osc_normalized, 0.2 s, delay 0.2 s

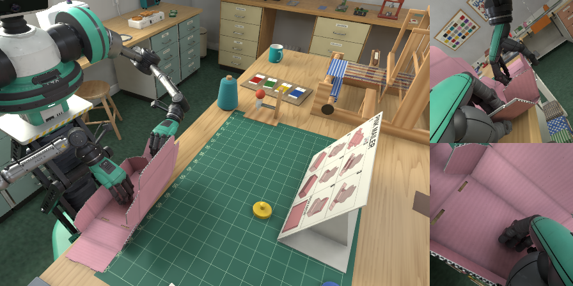R 376 -57 903, -13 -2 -99, 98 15 -13, 72, tips 15 3 124, 21 90 126, 4 91 125, -12 91 121, -27 90 109. L 382 125 925, 10 -51 -85, -16 84 -52, 0, tips 15 -41 124, 20 -53 124, 4 -54 125, -13 -53 122, -28 -51 110. Base. Camera 949 -414 1615, -39 66 -64, 85 53 3

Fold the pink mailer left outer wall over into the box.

[0.000, 0.000, 0.000, 0.000, 0.000, 0.000, -0.70, 0.000, 0.000, 0.000, 0.000, 0.000, 0.000, 0.000, 0.000, 0.000, 0.000, 0.000, 0.000, 0.000, 0.000, 0.000, 0.002, -0.004, -0.010, 0.153, 0.027, 0.010, 1.00, 0.000, 0.000, 0.000, 0.000, 0.000, 0.000, 0.000, 0.000, 0.000, 0.000, 0.000, 0.000, 0.000, 0.000, 0.000, 0.000, 0.000, 0.000]
